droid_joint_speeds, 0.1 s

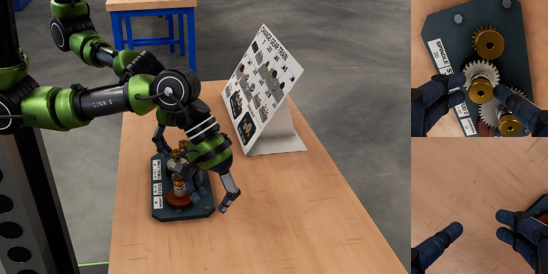R joints 15 -17 121 -19 -69 -150, 391 -340 163, 0 0 -100, -72 69 0, 38, tips 0 -28 145, 12 27 146, -12 27 146. L joints -53 -12 104 -23 -60 -141, 330 -45 86, -1 0 -100, 94 -34 -1, 32, tips 0 25 145, 12 -24 146, -12 -24 146. Torso joints 845. Base. Camera 327 -951 698, 8 84 -53, 99 -10 -2

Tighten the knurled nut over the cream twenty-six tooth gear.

[0.00, 0.00, 0.00, 0.00, 0.00, 0.00, 0.70, 0.000, 0.000, 0.000, 0.000, 0.000, 0.000, 0.000, 0.000, 0.000, -0.18, 0.31, -0.28, -0.51, -1.16, 1.49, 0.75, 0.000, 0.000, 0.000, 0.000, 0.000, 0.000, 0.000, 0.000, 0.000, 0.000, 0.000, 0.000, 0.00]
